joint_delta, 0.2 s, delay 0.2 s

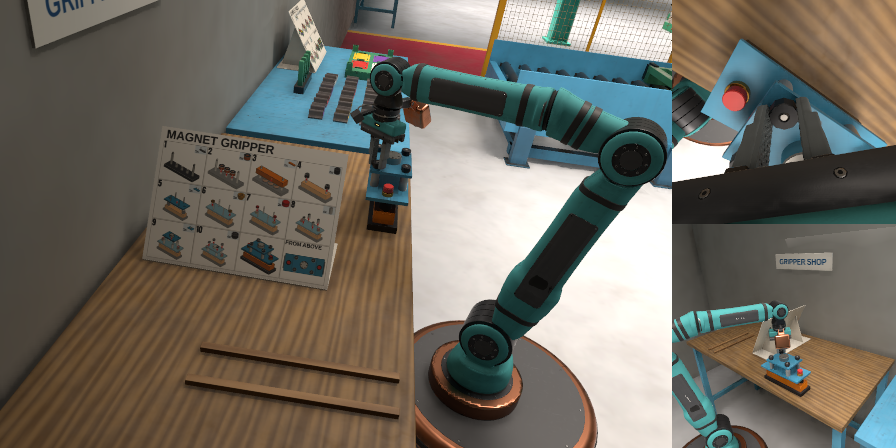R joints 31 -19 111 0 88 108, 404 -207 166, 0 0 -100, 65 -76 0, 24. Base. Camera 623 1075 745, -9 -85 -52, -99 4 11

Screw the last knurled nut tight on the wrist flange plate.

R501500497500503504526 B500500500
